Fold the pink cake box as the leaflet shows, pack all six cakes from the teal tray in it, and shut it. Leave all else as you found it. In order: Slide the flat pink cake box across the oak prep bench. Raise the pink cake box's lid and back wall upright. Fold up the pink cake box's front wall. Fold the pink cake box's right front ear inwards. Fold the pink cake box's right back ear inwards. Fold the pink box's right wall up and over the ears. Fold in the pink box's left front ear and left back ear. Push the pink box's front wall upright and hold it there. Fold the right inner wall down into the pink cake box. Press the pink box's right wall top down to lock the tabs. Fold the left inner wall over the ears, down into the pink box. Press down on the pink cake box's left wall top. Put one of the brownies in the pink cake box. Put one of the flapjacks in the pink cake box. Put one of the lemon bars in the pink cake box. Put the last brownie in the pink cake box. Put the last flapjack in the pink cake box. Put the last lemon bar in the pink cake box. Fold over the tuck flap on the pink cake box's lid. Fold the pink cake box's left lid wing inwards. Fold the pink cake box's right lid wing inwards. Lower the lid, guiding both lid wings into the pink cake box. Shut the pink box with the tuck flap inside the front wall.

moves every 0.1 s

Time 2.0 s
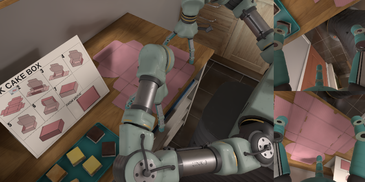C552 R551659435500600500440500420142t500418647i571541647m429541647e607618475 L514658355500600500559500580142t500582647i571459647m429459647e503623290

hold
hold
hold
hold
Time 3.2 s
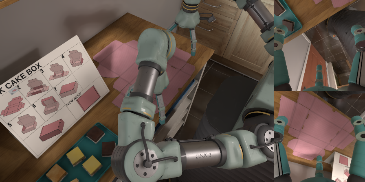C552 R551648436500600500440500420142t500418647i571541647m429541647e607607474 L514647355500600500559500580142t500582647i571459647m429459647e504612290

R501477501e498477501 L501476500e498476501
R501485500
hold
hold
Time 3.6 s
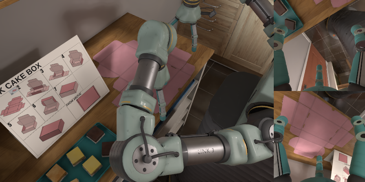C552 R551642436500600500440500420142t500418647i571541647m429541647e607601475 L514641355500600500560500580142t500582647i571459647m429459647e503606290

R502498500
hold
hold
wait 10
R496505507499502501500t500507500i494496500m506496500 L508498520503493501500t500492500i493504500m507504500
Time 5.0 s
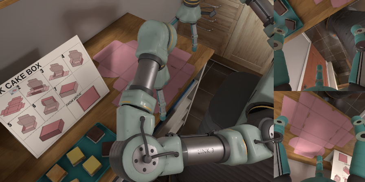C552 R551642436500600500440500420142t500418647i571541647m429541647e607601475 L514641355500600500559500581142t500582647i571459647m429459647e503606290

R491512515499505502500t500512500i490494500m510494500 L513497540506487501500t500488500i489506500m511506500
R488518522498507502500t500511500i490494500m510494500 L517499556508482501500t500489500i490506500m510506500
R488521525498508503500t500509499i491495499m509495499 L517501561508480501500t500491500i491505500m509505500
R487521525498508503500t500506500i491495500m509495500 L517504559509479502500t500494500i490506500m510506500
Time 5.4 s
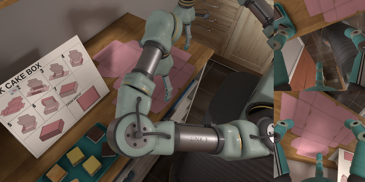C552 R547647441498600498435497424121t500431647i559534647m441534647e607605477 L517641370498600507545495589122t500569647i559466647m441466647e500607303

R487519524498508503500t500505500i490495500m510495500 L516506555509479502500t500495500i491505500m509505500
R486519523499508503500t500506500i490494500m510494500 L514509550510479502500t500495500i497502500m503502500
R485519524499507503500t500507500i490494500m510494500 L512511547510479502500t500493500i497502500m503502500
R485521524498507503500t500508500i490494500m510494500 L510512545510479501500t500501500i495503500m505503500
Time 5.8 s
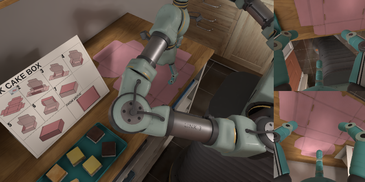C552 R541655450495600496428494430095t500440647i546527647m454527647e608611479 L522644389492598517521485597104t500561647i552470647m448470647e499610318

R486521524498508503500t500508500i490494499m510494499 L509513544510479501500t500493501i483510499m517510499
R486522524498508504500t500508500i490494495m510494495 L510514543510479502500t500498500i500500499m500500499
R486522523499508504500t500508500i490494491m510494491 L511515541510479502500t500489500i492505500m508505500
R487523523499508503500t500509500i488493487m512493487 L512516538510479502500t500500499i508495500m492495500e504519538
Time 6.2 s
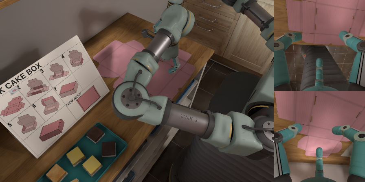C552 R536662458491599494423489437069t500450647i533519640m467519641e608617481 L524649404486596524498475597088t500555647i544475647m456475647e499614330

R487523523499508503500t500511496i491495490m509495490 L511517535510479502500
R487522524498508503500t500512492i496498494m504498494 L510519533509479502500i507496500
R486521524498507503500t500512489i498499498m502499498 L510520532509479502500
R486520524498507503500t500511491i499499499 L509522529509479502500
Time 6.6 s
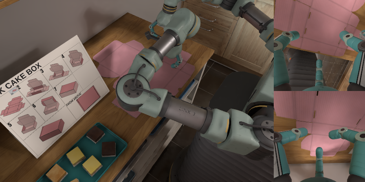C552 R531670466488599493418486444048t500465638i527515633m473515633e607623481 L526656415477593529477466591100t500558647i550471647m450471647e501619342

R486519523498508503500t500508499i493496497m507496497 L508524526510480502500
R487519523499508503500t500496504i499500500m501500500 L507526523510480502500e507515523
R488520523499508503500t500498501i501501501m499501501 L507527521510479502500e507510521
R487521523499508503500t500502495i500500501m500500501 L507528518510479501500e508507520
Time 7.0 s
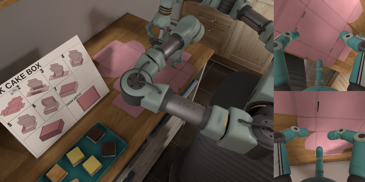C552 R526676473484598492414482452045t500466638i525514632m475515632e606628481 L528664423468589532458456579100t500558647i550471647m450471647e503624350

R487521523498508503500t500508494i493496496m507496496 L508528515510479501500e508506519
R487521522498508504500t500503496i501501500m499501500 L507529512509479502500e509506520
R487520522498508504500 L507531510509480502500e510506520
R488520523499508503500 L508535508509483502500e510507519
